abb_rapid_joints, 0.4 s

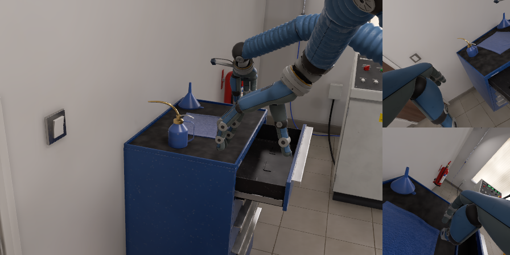R joints 117 22 -9 51 -46 -55 90, 795 -772 228, 0 -3 -100, 2 -100 3, 20, tips 27 52 198, 37 98 200, 7 98 199, -22 99 194. L joints 137 2 58 108 90 57 -77, 591 -99 339, 0 0 -100, -100 0 0, 154, tips 26 17 196, 37 -167 198, 7 -168 200, -22 -169 194. Torso joints 335. Camera 411 1042 840, 30 -88 -37, -94 -33 4
T_ROB_R: MoveAbsJ [116.5,22.3,-9.4,50.9,-45.8,-54.5,89.6], vmax, fine, tool0;
T_ROB_R: g_MoveTo 20.1;
T_ROB_R: Set_thumb [26.6,52.0,198.3];
T_ROB_R: Set_index [36.8,97.9,199.8];
T_ROB_R: Set_middle [7.2,98.0,199.3];
T_ROB_R: Set_ring [-21.9,99.0,193.8];
T_ROB_L: MoveAbsJ [136.9,2.5,58.3,108.2,89.8,57.4,-76.8], vmax, fine, tool0;
T_ROB_L: g_MoveTo 153.6;
T_ROB_L: Set_thumb [26.4,17.3,196.4];
T_ROB_L: Set_index [37.1,-167.1,198.5];
T_ROB_L: Set_middle [7.1,-167.7,199.6];
T_ROB_L: Set_ring [-22.1,-168.6,193.7];
Set_torso [335.1];

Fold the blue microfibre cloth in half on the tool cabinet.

T_ROB_R: MoveAbsJ [112.8,21.9,-8.8,48.7,-45.1,-52.7,90.5], vmax, fine, tool0;
T_ROB_R: g_MoveTo 20.7;
T_ROB_R: Set_thumb [26.8,52.0,198.3];
T_ROB_R: Set_index [36.8,98.0,199.0];
T_ROB_R: Set_middle [7.2,98.5,199.3];
T_ROB_R: Set_ring [-21.9,98.9,193.8];
T_ROB_L: MoveAbsJ [136.9,2.4,58.3,108.1,89.8,57.4,-76.9], vmax, fine, tool0;
